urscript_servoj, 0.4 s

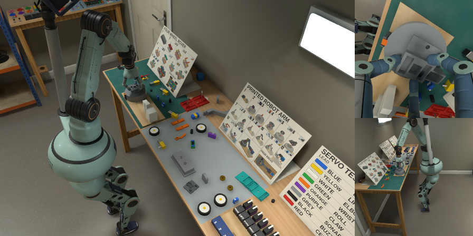R joints -39 18 122 -13 32 51, 314 255 936, 6 0 -100, 100 -2 6, 50, tips 0 -32 146, 28 16 146, -29 17 146. Torso joints 278. Base. Camera -110 -1071 2008, 34 63 -70, 88 -48 -1
servoj([-0.6846, 0.3093, 2.1279, -0.2337, 0.5612, 0.8899])
rq_move(166)
set_thumb([0.000, -0.032, 0.146])
set_index([0.028, 0.016, 0.146])
set_middle([-0.029, 0.017, 0.146])
set_torso([0.278])
set_base([0.000, 0.000, 0.0000])

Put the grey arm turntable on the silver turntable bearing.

servoj([-0.6850, 0.3081, 2.1303, -0.2315, 0.5596, 0.8880])
rq_move(155)
set_thumb([0.000, -0.035, 0.146])
set_index([0.031, 0.018, 0.146])
set_middle([-0.031, 0.018, 0.146])
set_base([0.000, 0.000, -0.0001])
